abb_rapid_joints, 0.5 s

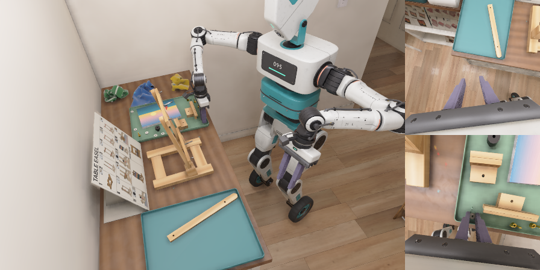R joints 97 60 -115 117 85 -72 76, 394 -274 16, 0 0 -100, -33 -94 0, 16. L joints 117 70 -104 103 94 -86 30, 490 380 208, 26 -1 -97, -4 -100 0, 42. Torso joints 380. Base. Camera 1036 746 1042, -38 -62 -69, -81 59 -9
T_ROB_R: MoveAbsJ [97.4,60.3,-114.5,116.7,85.1,-72.1,75.7], vmax, fine, tool0;
T_ROB_R: g_MoveTo 16.2;
T_ROB_L: MoveAbsJ [116.9,69.9,-104.0,102.7,93.7,-86.1,29.9], vmax, fine, tool0;
T_ROB_L: g_MoveTo 41.8;
Set_torso [380.1];
Set_base [0.0,0.0,0.0];

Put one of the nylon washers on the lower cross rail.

T_ROB_R: MoveAbsJ [102.5,60.4,-114.2,119.1,86.9,-75.0,76.9], vmax, fine, tool0;
T_ROB_R: g_MoveTo 12.4;
T_ROB_L: MoveAbsJ [117.0,69.8,-103.9,102.7,93.8,-86.3,29.9], vmax, fine, tool0;
Set_torso [378.7];
